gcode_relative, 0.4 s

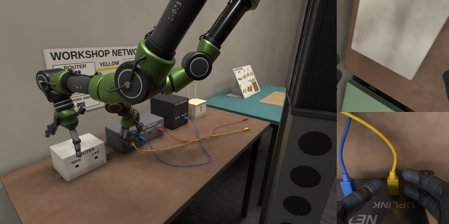R 516 -21 67, 5 -8 -100, 25 97 -7, 26, tips 0 -22 145, 12 21 146, -12 21 146. L 640 223 149, 34 0 -94, -94 0 -34, 126, tips 0 75 145, 12 -74 147, -12 -74 147. Base. Camera 5 640 514, 41 -84 -35, -90 -44 0

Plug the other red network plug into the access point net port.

T1 G91 G1 X-34.7 Y-31.7 Z21.3 A4.4 B-4.9 C-3.1 S26.0
